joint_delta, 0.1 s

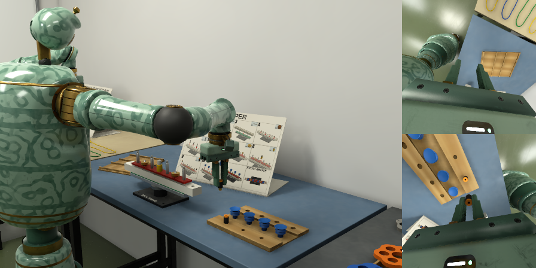R joints 83 80 -83 111 -127 103 -80, 401 -421 139, 0 0 -100, -98 19 0, 15. L joints 151 86 -119 137 160 -132 22, 283 345 289, -1 0 -100, 98 18 -1, 37. Torso joints 356. Base. Camera -465 -1359 586, 63 74 -23, 76 -65 -1

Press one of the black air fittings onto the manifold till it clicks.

R538458497555487551571485 L501500501500501500500500 B500500500
